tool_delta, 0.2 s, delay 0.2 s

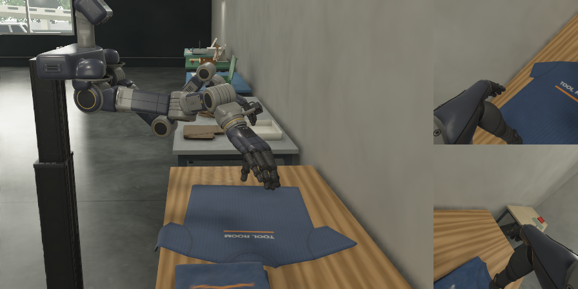R 108 390 1032, 10 99 -14, 58 -17 -80, 96, tips 15 -12 123, 21 106 124, 4 106 125, -13 107 122, -28 104 102. L 89 409 1713, 9 100 -1, -98 9 16, 96, tips 15 12 123, 21 -106 124, 4 -106 125, -13 -107 122, -28 -104 102. Base. Camera 1572, 0 28 96, 100 -1 0

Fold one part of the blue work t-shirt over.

R499499499500500500500 L500501499500500500500 B568474486
